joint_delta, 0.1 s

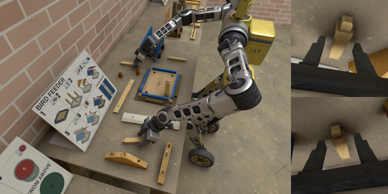R joints 77 1 -100 60 -127 58 -115, 596 48 26, 52 9 -85, -16 99 0, 52. L joints 52 104 -92 103 -120 23 -133, 331 585 27, 49 21 -85, -40 92 0, 52. Torso joints 380. Base. Camera 135 1004 794, 26 -64 -72, -93 -37 0

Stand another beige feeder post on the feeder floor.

R490488497469500484489500 L498482493481487494512500 B500500500
